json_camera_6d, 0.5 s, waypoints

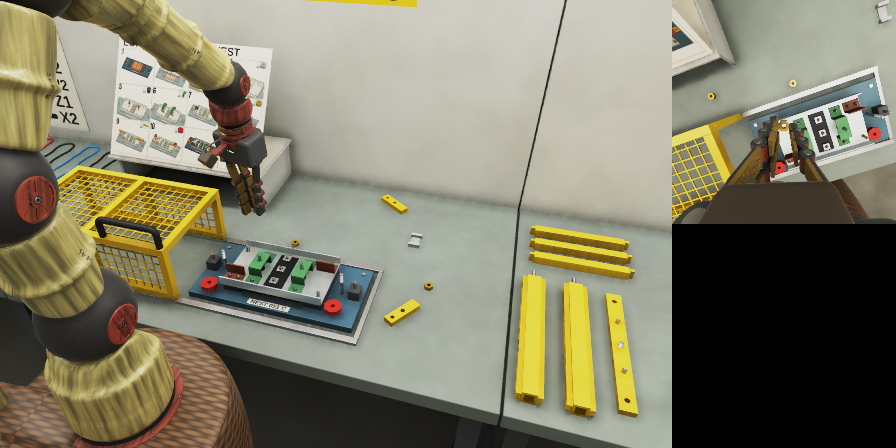R -170 -41 1109, 8 73 67, 82 33 -46, 16. Camera 1603, -2 -80 -60
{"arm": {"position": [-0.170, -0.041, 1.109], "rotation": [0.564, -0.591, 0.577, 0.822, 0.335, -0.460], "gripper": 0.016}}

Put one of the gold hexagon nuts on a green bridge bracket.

{"arm": {"position": [-0.082, 0.047, 1.054], "rotation": [0.778, -0.480, 0.405, 0.616, 0.460, -0.640], "gripper": 0.009}}
